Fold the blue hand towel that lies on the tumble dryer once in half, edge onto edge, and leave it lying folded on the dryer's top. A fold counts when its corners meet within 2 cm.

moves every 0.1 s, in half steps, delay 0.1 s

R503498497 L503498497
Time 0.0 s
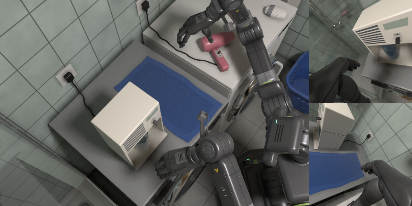C563 R522722424500600500400500492096t515488623i521606624m504606625r487607622l472604602e581739448 L500730308500600500600500509096t515512623i521394624m504394625r487393622l472396602e553708240

R501498497 L501500497
hold
Re505498503 Le500494500
R502498499
R504498499e517492507 Le503486497
Re520492508 Le501486497
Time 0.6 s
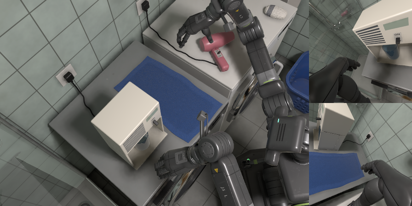C563 R522722424500600500400500492096t515488623i521606624m504606625r487607622l472604602e581739448 L500730308500600500600500509096t515512623i521394624m504394625r487393622l472396602e553707240

R501498497e522486509 L501500497e503478497
Re522486509 Le503478497
Re524484509 Le503478497
R501500497e527482510 Le505476496
Re528480509 L501500497e506472498
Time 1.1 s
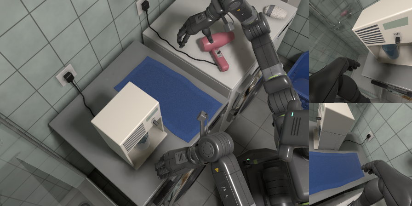C563 R522722424500600500400500492096t515488623i521606624m504606625r487607622l472604602e586735450 L500730308500600500600500508096t515512623i521394624m504394625r487393622l472396602e554702239

Re531476511 Le508468497
Re533476510 Le506468498
Re533474510 Le506466498
Re532472508 Le506466500
Re534470508 Le506466500
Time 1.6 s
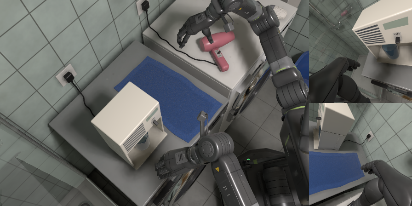C563 R522722424500600500400500492096t515488623i521606624m504606625r487607622l472604602e593730452 L500730308500600500600500508096t515512623i521394624m504394625r487393622l472396602e556695238

Re534468507 Le506466500
Re532468508 Le506466500
Re532468506 Le505468503
Re529468505 Le505468503
Re527470506 Le503470503
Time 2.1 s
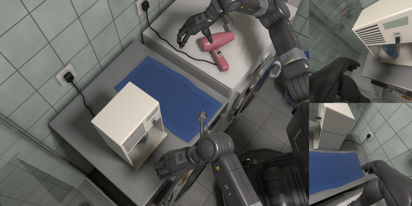C563 R522723424500600500400500492096t515488623i521606624m504606625r487607622l472604602e601722454 L500730308500600500600500509096t515512623i521394624m504394625r487393622l472396602e558687237

Re525470504 L504498499e503472503
Re525470504 Le503470503
R504496499e525468504 Le503470503
Re525468504 Le501470504
Re524464502 Le501470504
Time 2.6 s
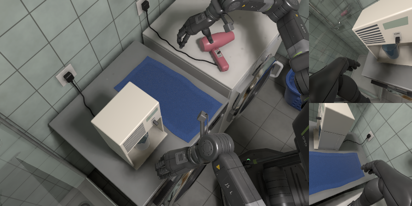C563 R522723424500600500400500492096t515488623i521606624m504606625r487607622l472604602e607714455 L500730308500600500600500509096t515512623i521394624m504394625r487393622l472396602e558680238

Re522462503 Le501468504
R501496497e522462503 Le499468504
R501496497e520462502 L501498497e499468504
Re518466502 Le499474504
Re515472501 L501498497e499478504
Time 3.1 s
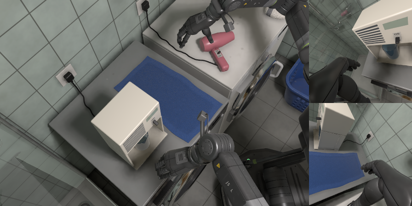C563 R522722424500600500400500492096t515488623i521606624m504606625r487607622l472604602e612705455 L500730308500600500600500509096t515512623i521394624m504394625r487393622l472396602e559672238

Re511478501 Le499484504
R501494497e509480501 L502494499e499484503
Re509482501 Le499486503
Re506484500 Le499488503
Re506488500 Le499490503
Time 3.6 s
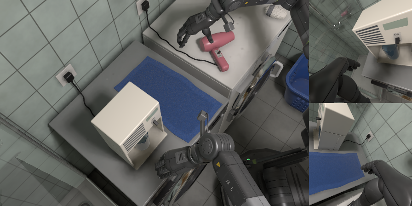C563 R522722424500600500400500492096t515488623i521606624m504606625r487607622l472604602e614699455 L500730309500600500600500509096t515512623i521394624m504394625r487393622l472396602e558668239

hold
L501496497
hold
hold
hold
R507504489500502500500t500505501i500495501m500495500r500495500l500497502 L507502508501508502500t500495501i500505501m500505500r500505500l500503502
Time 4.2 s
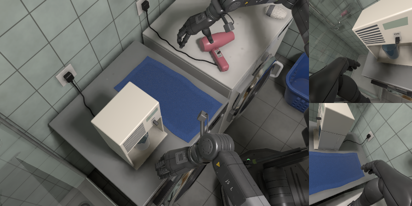C563 R522722424500600500400500492096t515488623i521606624m504606625r487607622l472604602e615698455 L500730308500600500600500509096t515512623i521394624m504394625r487393622l472396602e558667239

R511514482500506500500t500510501i500490501m500489500r500489500l500492504 L513508519501516502500t500490501i500510501m500511500r500511500l500508504
R517530469499510503500t500511501i500488501m500488500r500488500l500491504 L520518533499526503500t500489501i500512501m500512500r500512500l500509505
R519538462499512503500t500513500i500488500m500488500r500488500l501492504 L525524542499534503500t500487500i500512500m500512500r500512500l501508504
R521544457498514501500t500512500i500489500m500488500r500488500l501494503 L527530550499538503500t500488500i500511500m500512500r500512500l501507503
R521544457498514501500t500512500i500489500m500488500r500488500l500491503 L525530551499540503500t500488500i500511500m500512500r500512500l501509502
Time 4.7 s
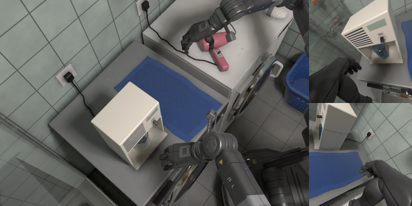C563 R525729418499600499400499498074t515502624i521591626m504592625r488592622l472595607e617699455 L504734315499600499599501490074t515498624i521409626m504408625r488408622l472405607e557669240

R522544459496514501500t500506500i500491500m500489500r500490500l500490502 L523530549499540503500t500497500i500501500m500501500r500506500e489514518
R520542459497514503500t500505500i500495500m500495500r500495500l500495501 L523530549499540503500t500488500i500505500m500502500r500505500l500507500
R521540461499514503500t500504500i500497500m500497500r500497500l500501499 L522530547499538503500t500499500i500502500m500502500r500502500l499502500
R521542461498514501500t500509500i500496500m500498500l499500498 L522534547497538503500t500496500i500504500m500505500r500504500l499504500
R519540462498514501500t500501500i500499500m500499500l499506498 L520532546497538503500i500503500m500505500
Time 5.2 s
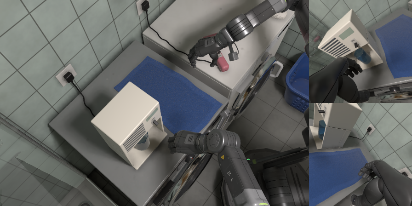C563 R529740409498600498401498510052t515513624i521580626m504580625r488581622l473582611e618699455 L509742327496600498591503459054t515486625i521418626m504416625r488418622l472416609e555673243

R517542463498514501500t500506500i500496500m500498500l499500498 L515534545499538503500t500489499i500506500m500502500l500502500
R517544463499514503500t500498500i500501500m500501500 L514536548499540503500t501475495i500513498m500505499
R515548463499514503500m500501500 L510540549499540503500t500501500i500500499m500501500e487528532
R514550461498514501500m500501500l500499500 L509544552499540503500i500496500e487528538
R513554462498516501500l500499500 L508548554499538503500i500493501e487532542
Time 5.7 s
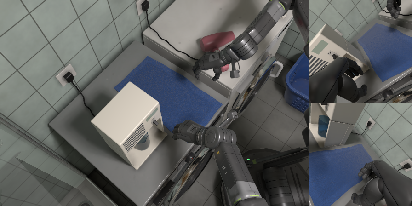C563 R533751400496600497402497522049t515515624i521579626m504580625r488580622l472583609e613697455 L513751339494600498573503432036t515475623i521425625m504421625r488420622l472418609e552680249

R513558462496516501500e446488489 L506552555499538503500e487538544
R513558462497514503500 L503554552499538504500
R518562460498512501500 L498562551501532502500t500501500
R524562458498510501500 L496564550501526502500
R525556462e450524483 L496560539501518502500e498570539
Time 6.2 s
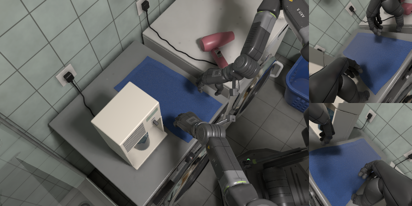C563 R536765392495600495406497533050t515515624i521579626m504580625r488580622l472582609e600693452 L513765353491600499550503413050t515485624i521421625m504421625r488420622l472418609e550689259

R522544471498504501500 L496546527501512502500e501568523
R516524484 L498524513501506502500e502546512
hold
hold
hold
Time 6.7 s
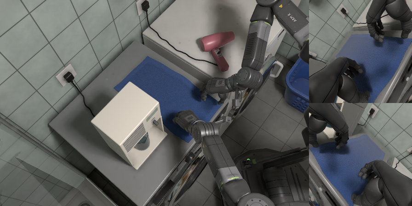C563 R539773387494600494406497535050t515515624i521579626m504580625r488580622l472582609e591697450 L512773358490600500543504410050t515485624i521421625m504421625r488420622l472418609e550701265

hold
hold
hold
R503496497 L503496495
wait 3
R501500497 L502500499
R500518500502500499500 L502516499
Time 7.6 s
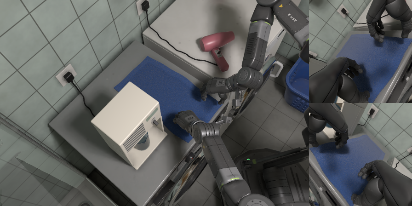C563 R539773387494600494406497535050t515515624i521579626m504580625r488580622l472582609e591697450 L512773357490600500543504410050t515485624i521421625m504421625r488420622l472418609e550701264

R500536500 L503536501
R500542500 L500544500
R500536500 L500540500497500499500
R502524499 L500524500
R501512497501500502500 L502514499
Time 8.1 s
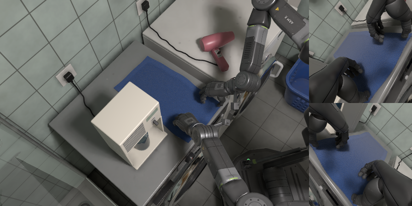C563 R539780387495600495406497535050t515515624i521579626m504580625r488580622l472582609e588699448 L512780358491600499543503410050t515485624i521421625m504421625r488420622l472418609e550706266

R503506497 L501506497
R501504497 L501506497
R501504497 L501506497
R499504498 L501506497
L501506497
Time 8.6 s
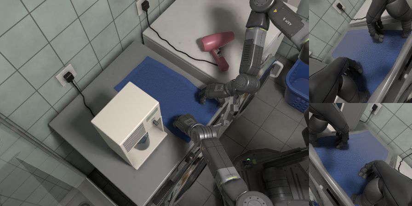C563 R539782387494600495406496535050t515515624i521579626m504580625r488580622l472582609e587700448 L512783358491600499543503410050t515485624i521421625m504421625r488420622l472418609e551707267

hold
hold
Rt500505500i500495500m500495500r500495500l500494500 L499504498t500495500i500505500m500505500r500505500l500506500
R497502499 L498506501
R496504501i500495500m500495500r500495500l500494500 L499506503i500505500m500505500r500505500l500506500
R494504502t501504500i500494500m500495500r500495500l500495500 L499504504t500496500i500505500m500505500r500505500l500506500
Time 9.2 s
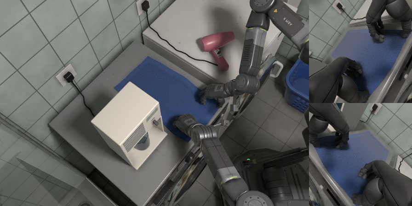C563 R539783387494600495406496535047t514515624i521577626m504578625r488578622l472579609e587700447 L512783358491600499543503410047t515485624i521422625m504423625r488423622l472421609e551708267

R494504502t501504500i500494500m500495500r500495500l500494500 L499506503t501496500i500505500m500505500r500505500l500506500
R492502503i500494500m500495500r500495500l500495500 L497506505t501496500i500505500m500505500r500505500l500506500
R492504503t500505500i500494500m500495500r500495500l500495500 L497506503t501496500i500505500m500505500r500505500l500505500
R492504503t500505500i500494500m500495500r500495500l500495500 L497506503t501495500i500505500m500505500r500505500l501505500
R494504502t500505500i500494500m500495500r500495500l500495500 L497504503i500505500m500505500r500505500l501505500
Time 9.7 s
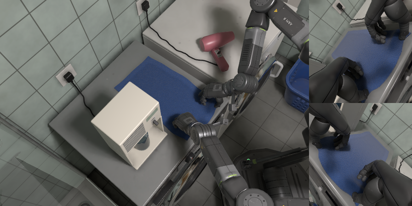C563 R537783387494600495406496535035t515519624i521568626m504570625r488569622l472570609e587700447 L511783360491600499543503410035t514480624i521429625m504431625r488431622l472431609e551708269

R494504502t500506500i500493500m500495500r500495500l500495500 L497506503t501495500i500505500m500505500r500505500l500505500
R494504502t500506500i500493500m500495500r500495500l501495500 L497506503t501495500i500505500m500505500r500505500l500505500
R494504502t500506500i500493499m500495500r500495500l501495500 L499506503t501495500i500505500m500505500r500505500l500505500
R494504502t500506500i500492499m500495500r500495500l500495500 L499506503t500495500i500505500m500506500r500505500l500505500
R494504502t500506500i500492499m500495500r500495500l500495500 L499506503500500500500t500495500i500506500m500506500r500505500l500505500
